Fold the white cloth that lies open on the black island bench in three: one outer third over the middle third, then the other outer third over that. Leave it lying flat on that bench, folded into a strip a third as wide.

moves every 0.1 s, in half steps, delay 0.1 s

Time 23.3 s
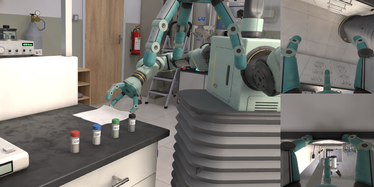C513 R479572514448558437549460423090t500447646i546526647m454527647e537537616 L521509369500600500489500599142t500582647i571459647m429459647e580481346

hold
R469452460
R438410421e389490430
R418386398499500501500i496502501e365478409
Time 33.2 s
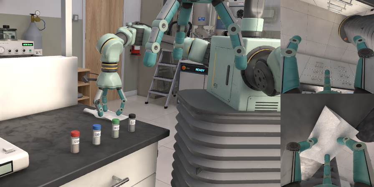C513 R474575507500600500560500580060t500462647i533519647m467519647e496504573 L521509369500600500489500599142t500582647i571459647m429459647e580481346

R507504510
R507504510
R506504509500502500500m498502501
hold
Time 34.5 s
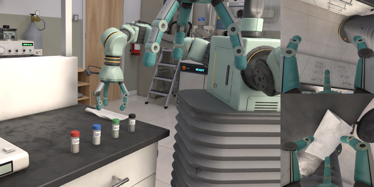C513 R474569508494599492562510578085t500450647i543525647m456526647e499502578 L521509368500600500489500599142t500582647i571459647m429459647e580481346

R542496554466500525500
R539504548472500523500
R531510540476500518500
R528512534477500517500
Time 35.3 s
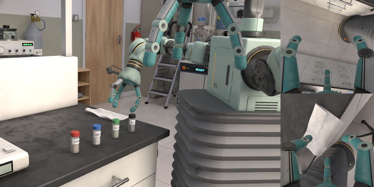C513 R484572520468586460554551567090t500447647i546526647m454527646e523516609 L521509369500600500489500599142t500582647i571459647m429459647e580481346

R514530517473500521500
R510532510473500521500
R506536506474500520500
R501536501476500521500
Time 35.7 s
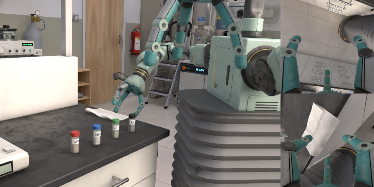C513 R485577522458574447546568557090t500447647i546526647m454527646e536524617 L521509369500600500489500599142t500582647i571459647m429459647e580481346

R487534482477500520500
R472530463477500520500
R466514455483500511500
R472496460490500507500
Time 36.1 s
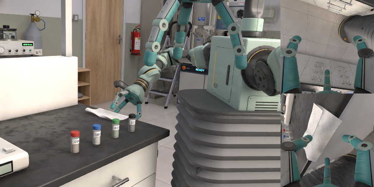C513 R482583518450560438538580547090t500447647i546526647m454527646e540531618 L521509369500600500489500599142t500582647i571459647m429459647e580481346

R483474474
R494462489e484480496
R500454497e492474497
R503454503
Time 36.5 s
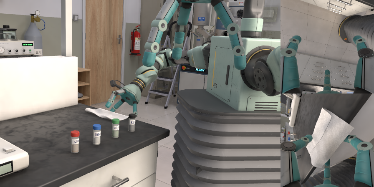C513 R479578514449557436536582545090t500447647i546526647m454527646e535531616 L521509369500600500489500599142t500582647i571459647m429459647e580481346

R503460503
R503468503
hold
R501490501
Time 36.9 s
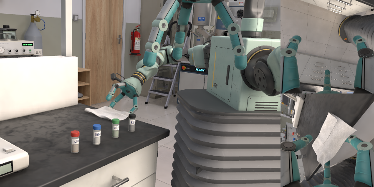C513 R479572514449557436536582545090t500447647i546527647m454527646e535528616 L521509369500600500489500599142t500582647i571459647m429459647e580481346

hold
hold
hold
R472454460500504500500
R442412422500508500500
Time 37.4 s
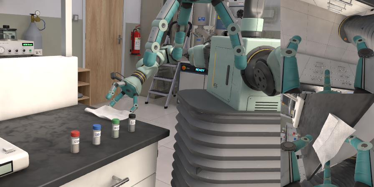C513 R479572514449558436536582545090t500447647i546527647m454527646e534528616 L521509369500600500489500599142t500582647i571459647m429459647e580481346

R423386396e372454410
R427400401i499494500
R455434438i499498500
R485464473
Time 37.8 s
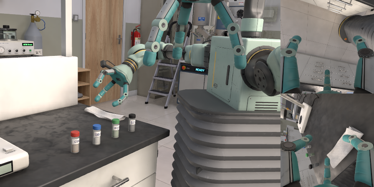C513 R468557500447558438538581544091t500447647i546527647m454527646e518522604 L521509369500600500489500599142t500582647i571459647m429459647e580481346

hold
hold
hold
R524486535500498500500
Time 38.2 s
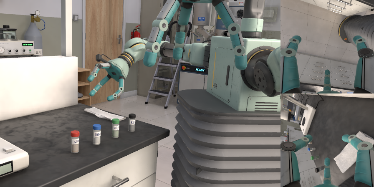C513 R466552497447558438538582543090t500447647i546526647m454527646e514519601 L522509369500600500489500599142t500582647i571459647m429459647e580481346

R549470567499494501500
R570458594
R579458596
R573466588
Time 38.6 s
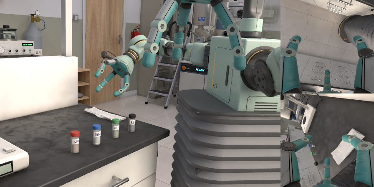C513 R472549505448557437536582544090t500447647i546526647m454527646e525518610 L521509369500600500489500599142t500582647i571459647m429459647e580481346

R561472572
R539482545
R518490521
hold
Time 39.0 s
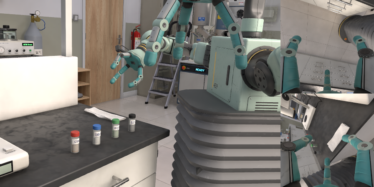C513 R483544519448557436536582544090t500447647i546526647m454527646e543518620 L522509369500600500489500599142t500582647i571459647m429459647e580481346

hold
hold
hold
hold
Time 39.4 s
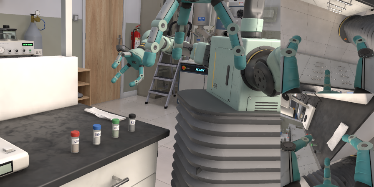C513 R483544519448557436536582544090t500447647i546526647m454527646e544518620 L521509369500600500489500599142t500582647i571459647m429459647e580481346

hold
hold
hold
hold
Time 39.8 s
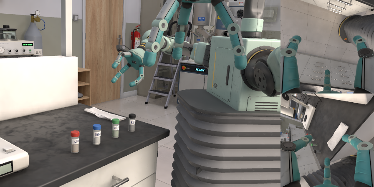C513 R483544519448557436536582544090t500447647i546526647m454527646e544518620 L521509369500600500489500599142t500582647i571459647m429459647e580481346

hold
hold
hold
hold
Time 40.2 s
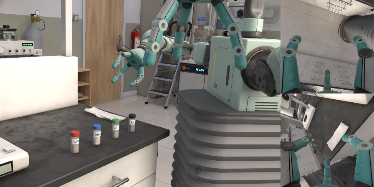C513 R483544519448557436536582544090t500447647i546526647m454527646e544518620 L521509369500600500489500599142t500582647i571459647m429459647e580481346

done
